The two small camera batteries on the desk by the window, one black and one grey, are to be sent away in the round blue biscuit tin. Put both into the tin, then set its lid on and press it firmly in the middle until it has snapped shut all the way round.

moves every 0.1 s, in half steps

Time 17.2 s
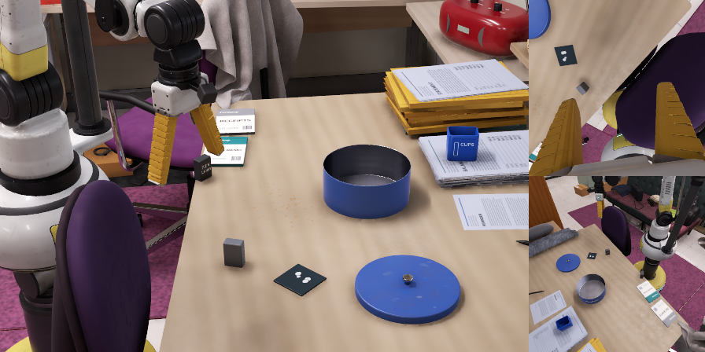C529 R460672567500600500435500424111e382577639

hold
R500506500
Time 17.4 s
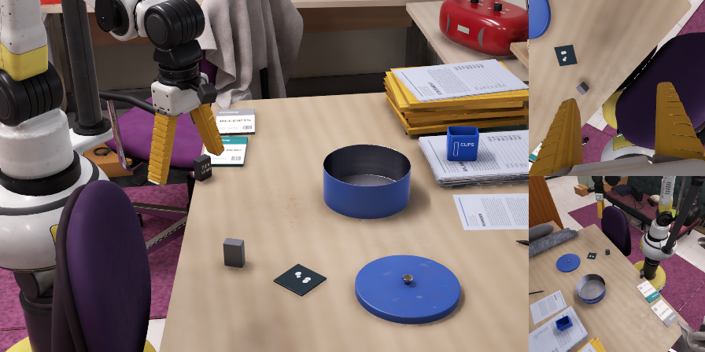C529 R460673567500600500435500424111e382577639

R500520500e500518500
R500536500e500536500
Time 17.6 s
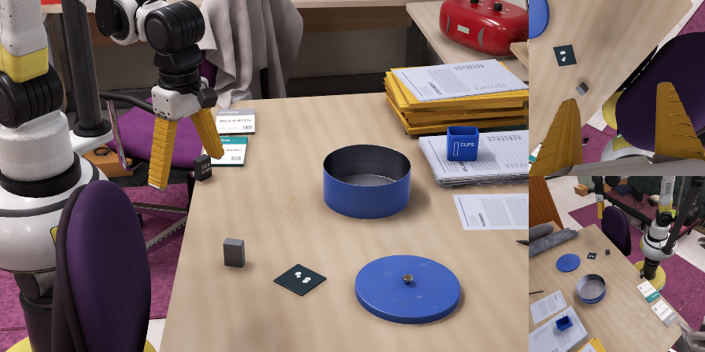C529 R460676567500600500435500424111e382578639

R500546500e500546500
R500544500e500544500
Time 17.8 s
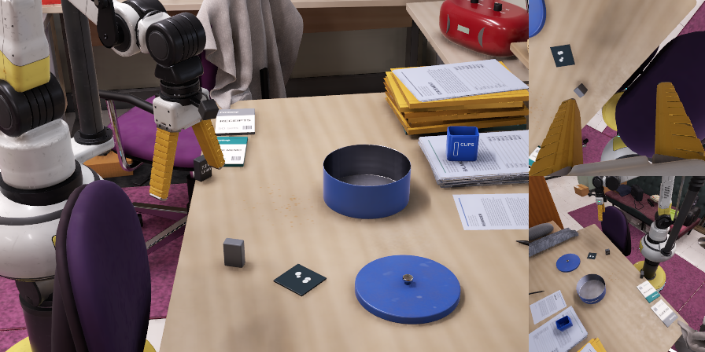C529 R460681567500600500435500424111e382583639

R500540500e500544500
R500526500e498534501
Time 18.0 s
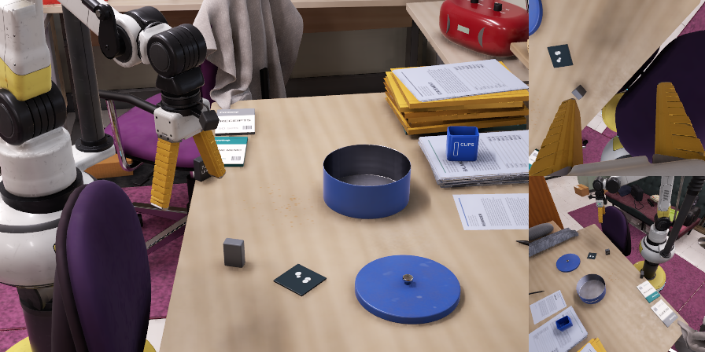C529 R460685567500600500435500424111e382588639

hold
hold
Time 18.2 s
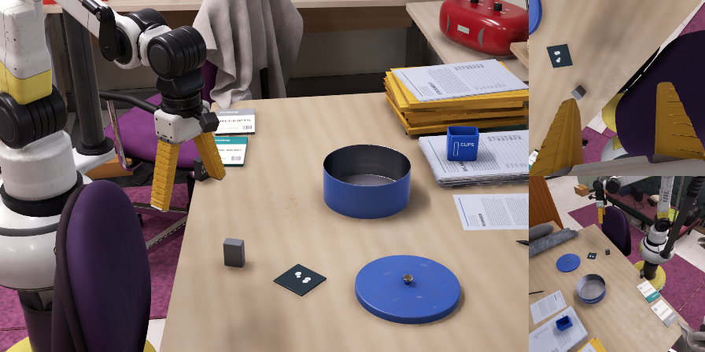C529 R460685567500600500435500424111e382590639

hold
hold
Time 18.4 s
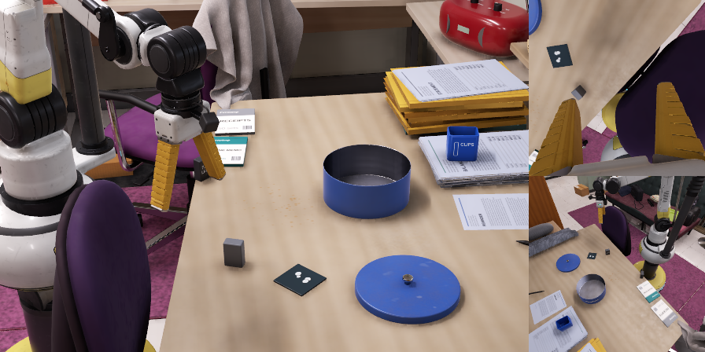C529 R460685567500600500435500424111e382589639

hold
R510520520500494500460
R519540543500488500460
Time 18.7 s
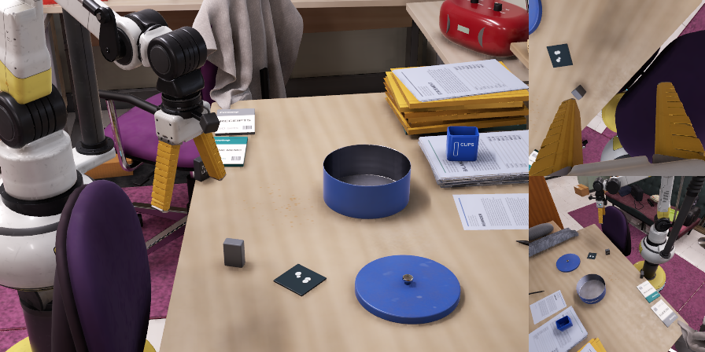C529 R460686569500600500436500423111e382589639

R527554562500482500460
R529562572500478500500
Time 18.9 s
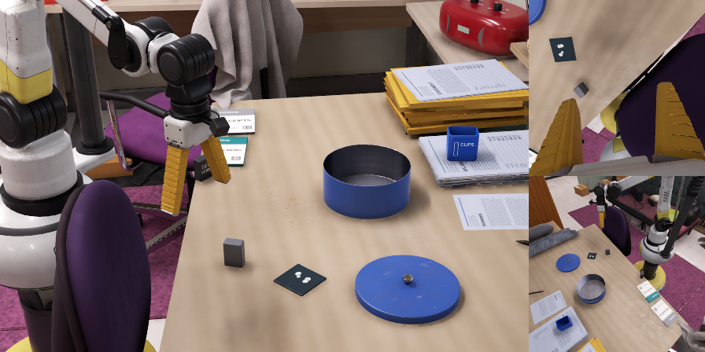C529 R463692575500600499441499419111e383590640

R533570577502476499500
R533572580503476500460
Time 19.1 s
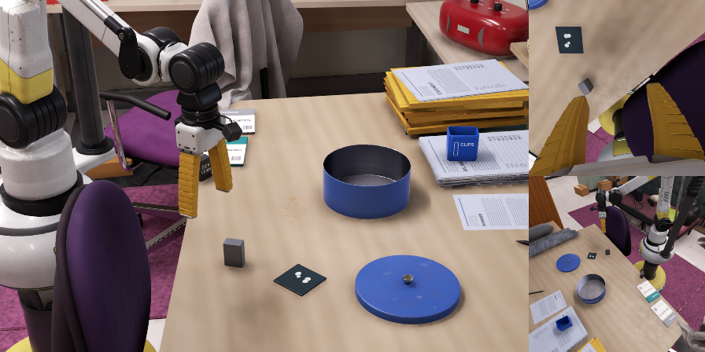C529 R466700583500600499448499415075e385590640

R531572578503476500479
R532574576502478499500
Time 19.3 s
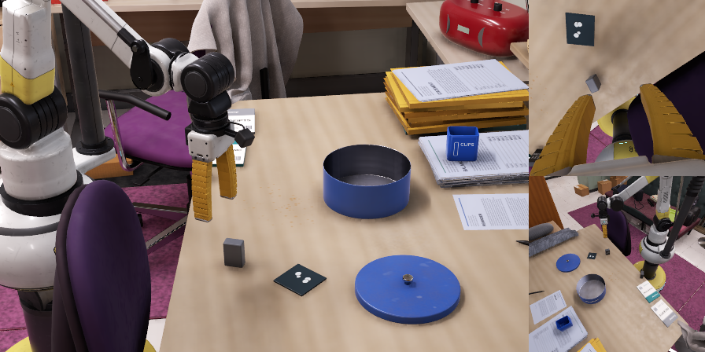C529 R469705590500600499454499411071e389591639

R530578570502478499500
R525578559503478500500
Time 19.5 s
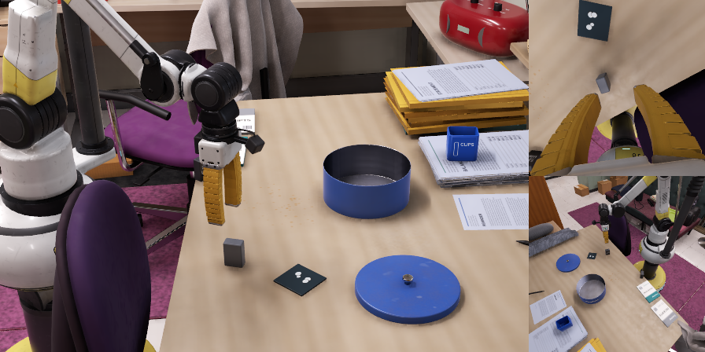C529 R473716599500600499463499407054e394592639

R517572542503484500500
R509558523
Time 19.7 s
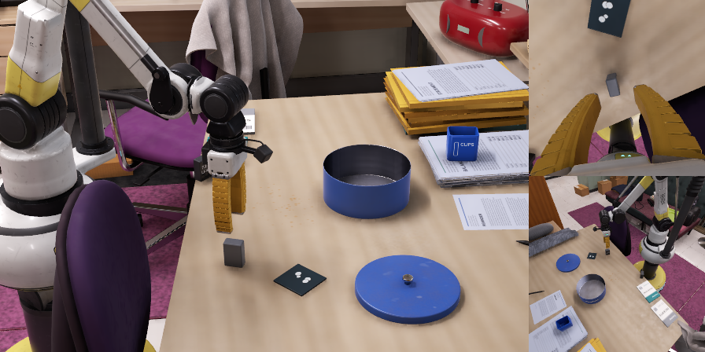C529 R475724604500600499469499405054e400594637

R504534509502498499500
R502512503
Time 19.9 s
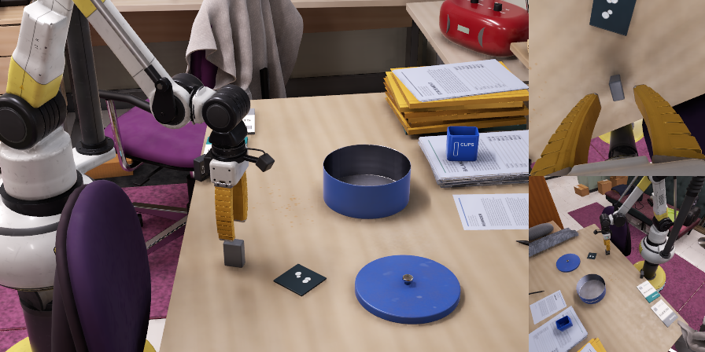C529 R475728605500600499470499405054e403595636

hold
hold
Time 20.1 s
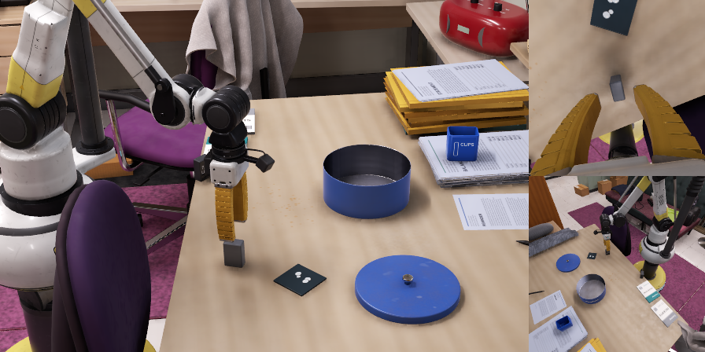C529 R475728606500600500470500405054e403595636

R500520500
R500542500500498500500
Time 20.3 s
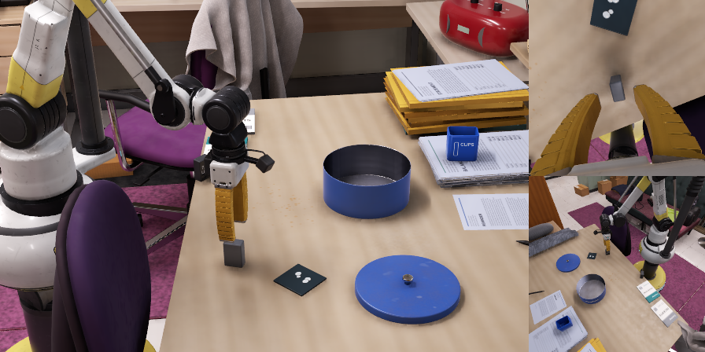C529 R475729606500600500470500405054e404596636

R500556500500496500500
R499556498
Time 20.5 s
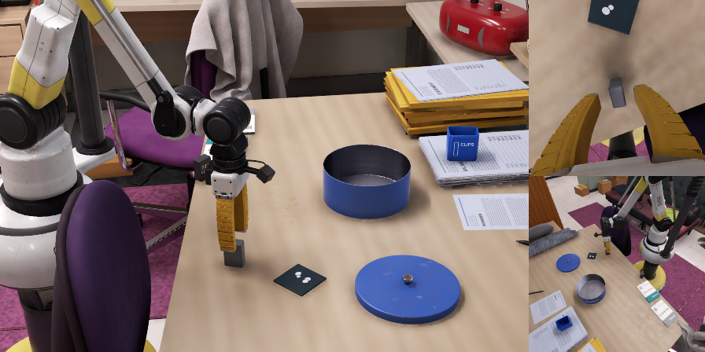C529 R476735606500600500472500404054e409598634

R499546498
R500534500
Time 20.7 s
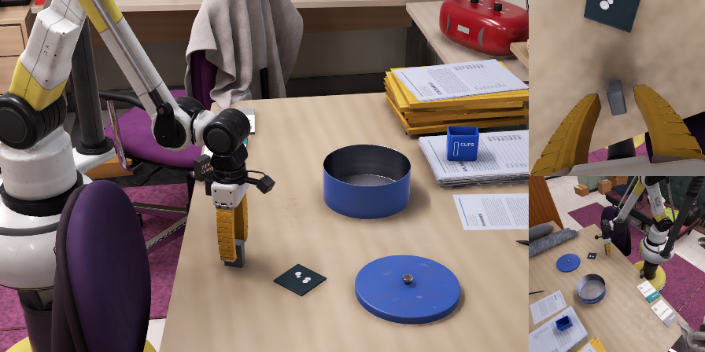C529 R475741605500600500472500404054e413600632

R500518500
hold
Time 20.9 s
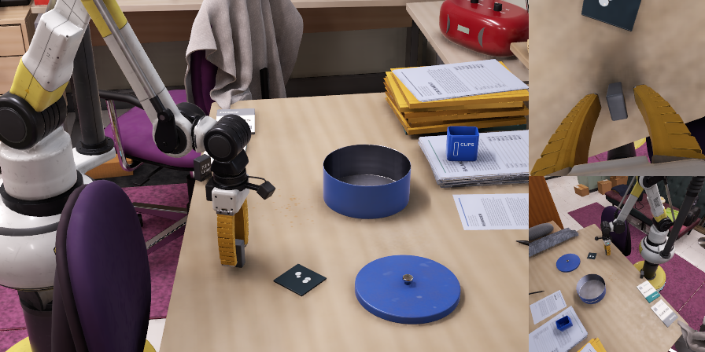C529 R475743605500600500472500404054e415602631

R500500500
hold
R500500500500500500460
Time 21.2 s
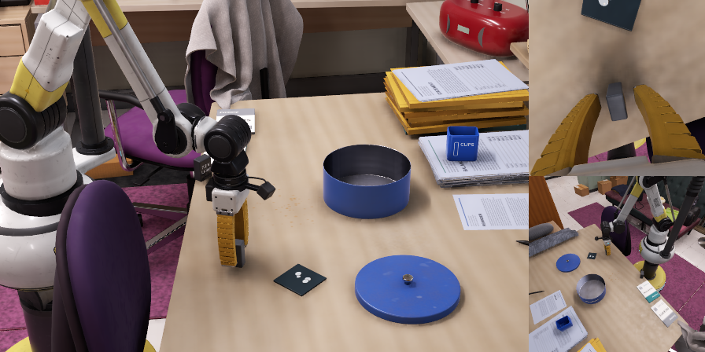C529 R475743605500600500472500404054e415602631

R500500500500500500460
R500500500500500500460
hold
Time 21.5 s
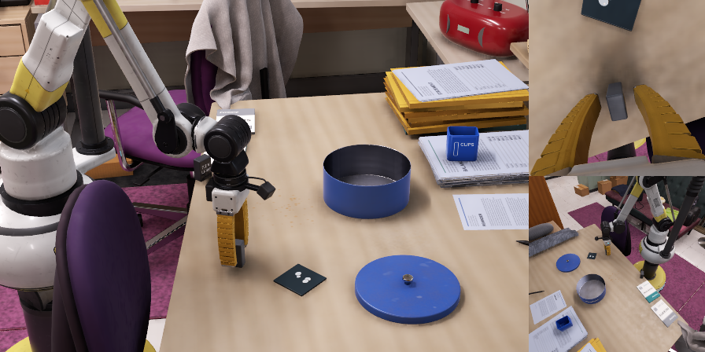C529 R475743605500600500472500404051e415602631

hold
R500500500500500500460
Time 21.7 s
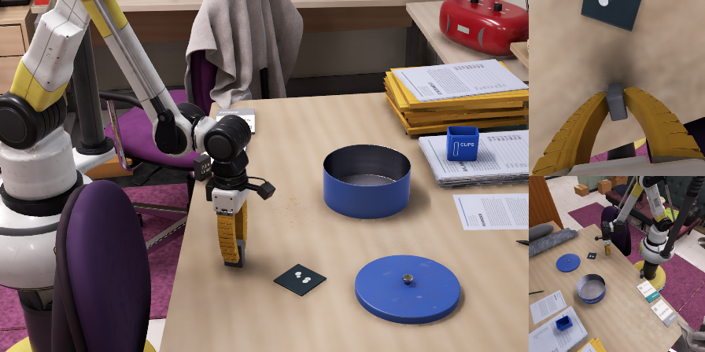C529 R475743605500600500472500404021e415602631

R500500500500500500478
hold
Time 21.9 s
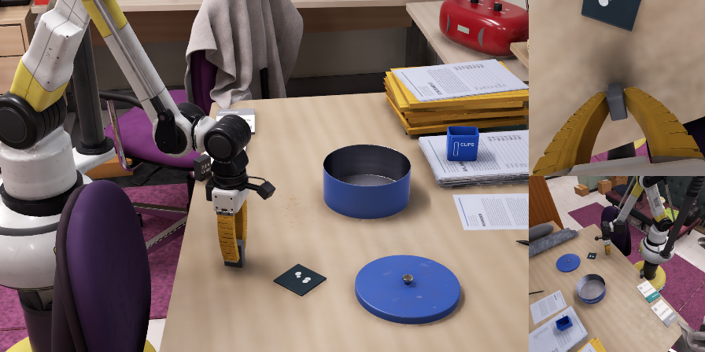C529 R475743605500600500472500404021e415602631

hold
hold
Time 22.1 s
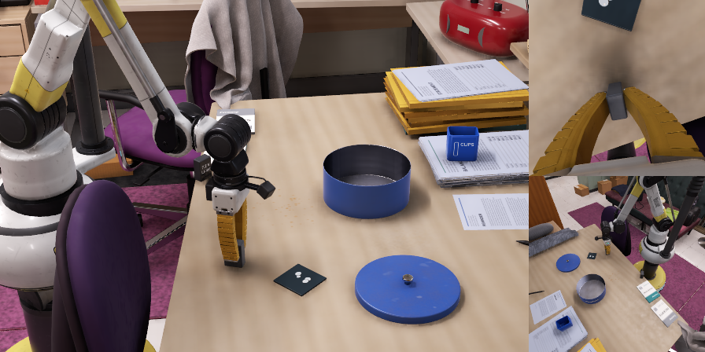C529 R475743605500600500472500404020e415601631

hold
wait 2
R500480500
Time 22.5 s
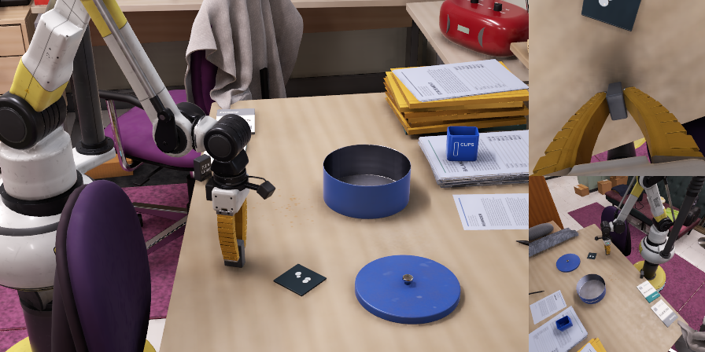C529 R475743605500600500472500404020e415601631

R500454500
R500432503
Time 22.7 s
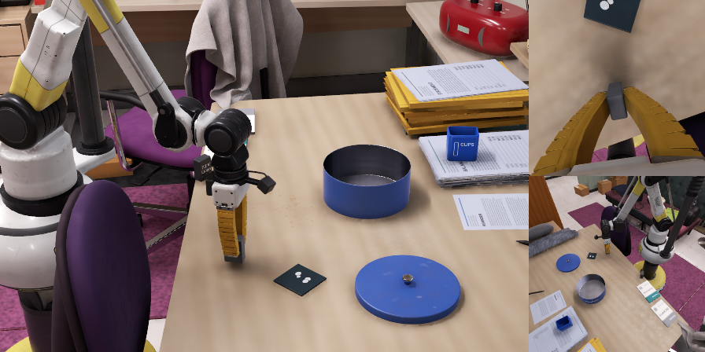C529 R476740605500600500472500404020e411599633

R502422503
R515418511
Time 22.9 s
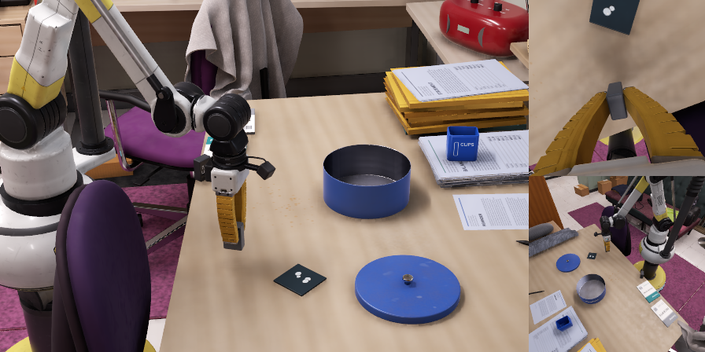C529 R476732606500600500472500404020e405596636

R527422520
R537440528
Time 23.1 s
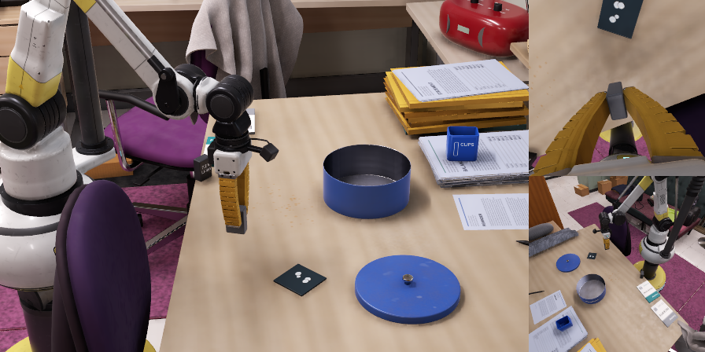C529 R478721608500600500472500404020e400594638

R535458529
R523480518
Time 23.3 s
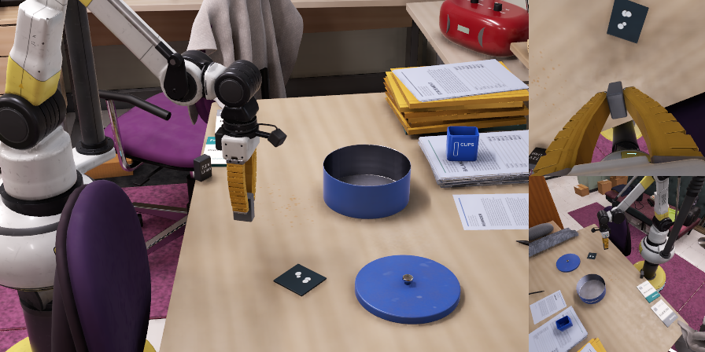C529 R482717611500600499472499404020e399593640

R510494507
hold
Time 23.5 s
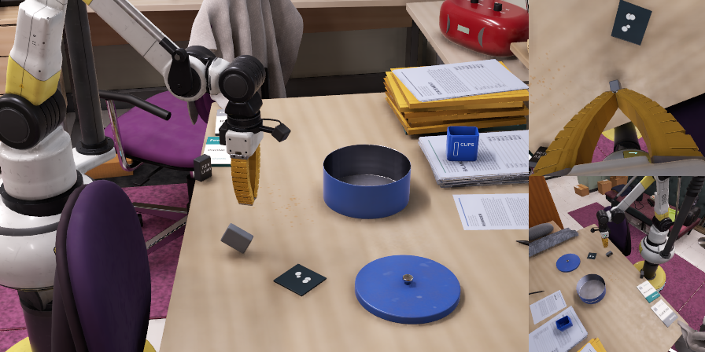C529 R483716612500600499472499404000e399593640

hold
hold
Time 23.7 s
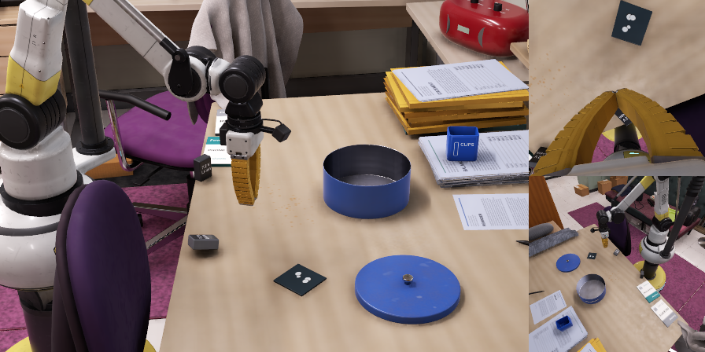C529 R483716612500600500472500404000e399593640

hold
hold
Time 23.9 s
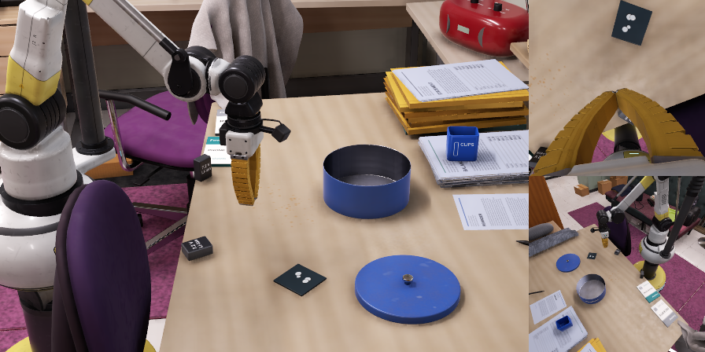C529 R483716612500600500472500404000e399593640

hold
R475502503501486504540
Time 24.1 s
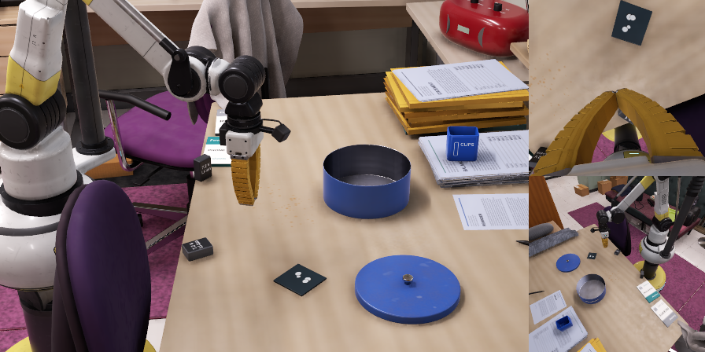C529 R483716612500600500472500404000e399593640

R453506506500474510540
R441508510500466510540
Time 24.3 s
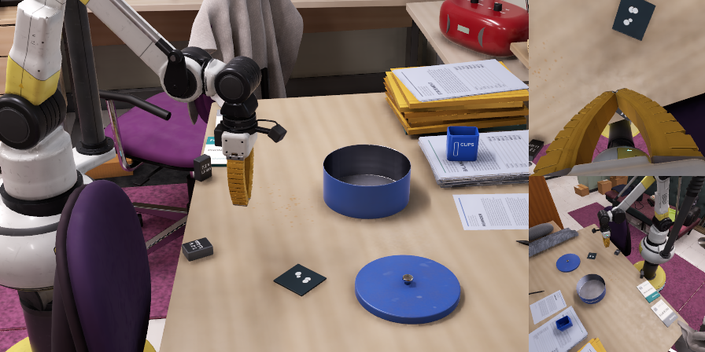C529 R480716612498600500478500402000e397593641

R441512510499466513540
R443516509499466513540
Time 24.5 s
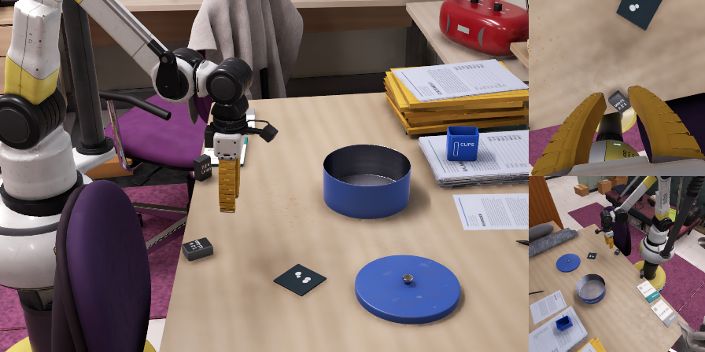C529 R472718613494600499493498400042e395592642

R443520509499466513527
R447526508499466513500
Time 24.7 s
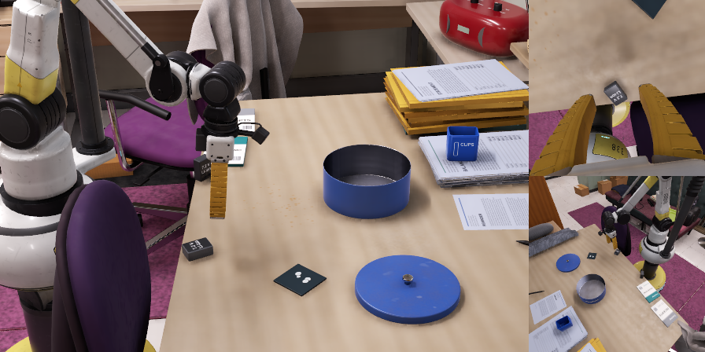C529 R466720614490599497506498400070e394592642

R451532508499466513500
R460542506501466512500
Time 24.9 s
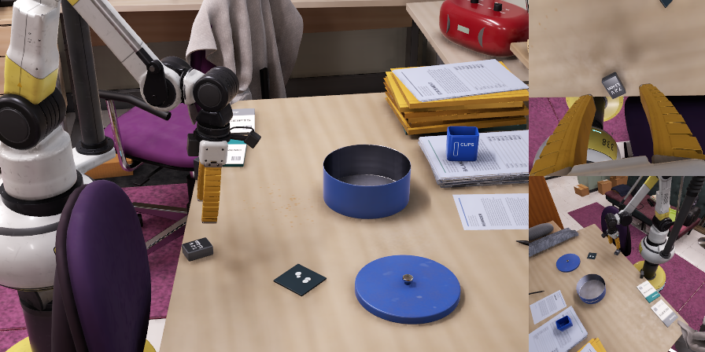C529 R462722615487599496516498401070e395592642

R466548504501468512500
R480552502500476510500
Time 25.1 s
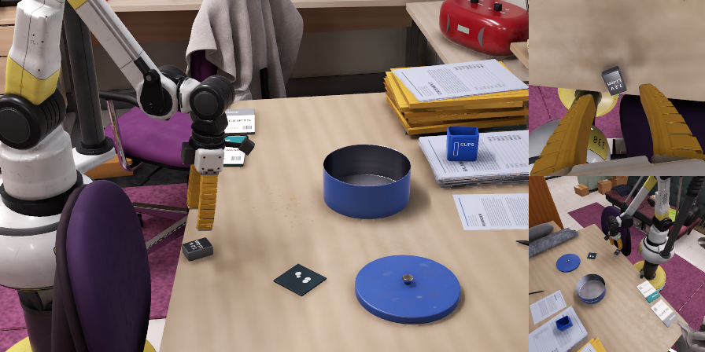C529 R457728616483598494531500405070e398593641

R490548503499486506500
R494530502
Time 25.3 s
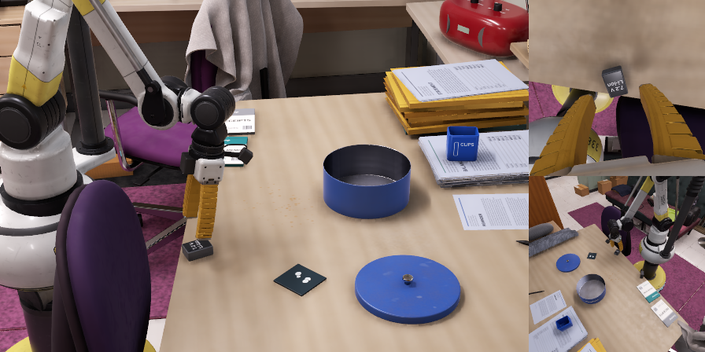C529 R456734616481598492536500407070e404595640

hold
R500500500
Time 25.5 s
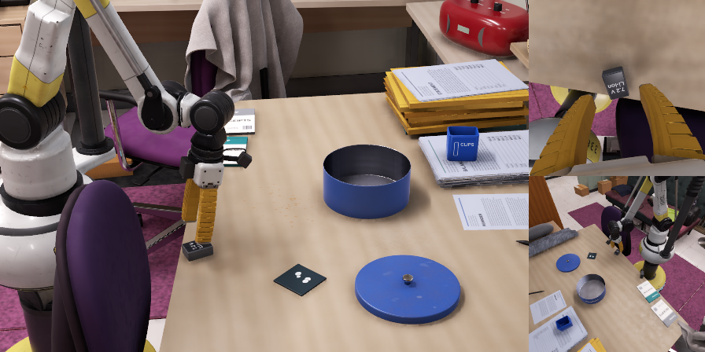C529 R455735616481598492537500407070e405595640

hold
hold
